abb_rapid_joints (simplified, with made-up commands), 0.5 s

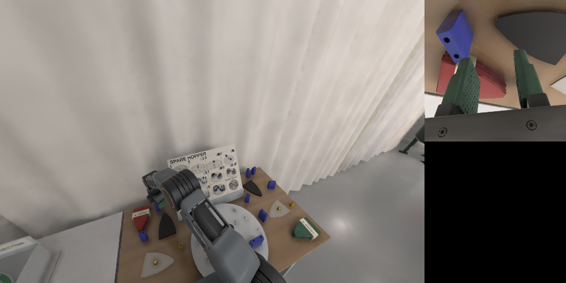R joints -22 60 69 0 52 84, 591 218 918, 0 0 -100, -88 -48 0, 39. Torso joints 594. Base. Camera 22 132 1643, 78 -33 -54, -39 -92 0
MoveAbsJ [-22.3,59.6,68.7,-0.1,52.0,83.5], v10, fine, tool0;
g_MoveTo 38.9;
Set_torso [594.5];
Set_base [0.0,0.0,0.0];

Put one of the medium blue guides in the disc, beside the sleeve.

MoveAbsJ [-21.6,74.9,42.4,-0.3,62.7,77.8], v300, fine, tool0;
Set_base [0.2,0.0,0.0];
